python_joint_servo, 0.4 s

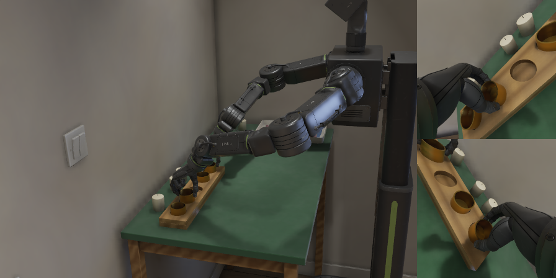R joints 79 -1 -104 74 47 -54 68, 545 145 55, 0 0 -100, 90 43 0, 43, tips 13 10 104, 20 66 106, 5 66 105, -8 36 47, -19 35 42. L joints 60 71 -80 96 57 -41 33, 544 384 57, 0 3 -100, -100 8 0, 43, tips 13 -8 105, 21 -63 105, 5 -63 105, -9 -36 47, -18 -35 43. Torso joints 785. Base. Camera -8 1644 749, 32 -88 -35, -94 -33 -5
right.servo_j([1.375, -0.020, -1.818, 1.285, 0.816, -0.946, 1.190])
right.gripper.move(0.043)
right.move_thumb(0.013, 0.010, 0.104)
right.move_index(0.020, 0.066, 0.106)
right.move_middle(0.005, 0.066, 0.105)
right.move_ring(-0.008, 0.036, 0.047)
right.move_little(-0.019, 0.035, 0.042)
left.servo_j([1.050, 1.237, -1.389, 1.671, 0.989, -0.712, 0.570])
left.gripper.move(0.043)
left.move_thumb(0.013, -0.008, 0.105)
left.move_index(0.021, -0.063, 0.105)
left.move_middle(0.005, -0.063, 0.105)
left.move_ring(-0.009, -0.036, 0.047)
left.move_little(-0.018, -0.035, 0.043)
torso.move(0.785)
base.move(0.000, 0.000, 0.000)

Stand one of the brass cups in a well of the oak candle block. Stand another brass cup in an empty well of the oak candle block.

right.servo_j([1.356, -0.021, -1.812, 1.273, 0.800, -0.942, 1.184])
right.gripper.move(0.028)
right.move_thumb(0.013, 0.026, 0.102)
right.move_index(0.019, 0.057, 0.105)
right.move_middle(0.005, 0.059, 0.104)
right.move_little(-0.018, 0.035, 0.042)
left.servo_j([1.040, 1.224, -1.394, 1.667, 0.951, -0.717, 0.592])
left.gripper.move(0.028)
left.move_thumb(0.015, -0.024, 0.103)
left.move_index(0.020, -0.055, 0.104)
left.move_middle(0.005, -0.055, 0.103)
left.move_ring(-0.009, -0.035, 0.047)
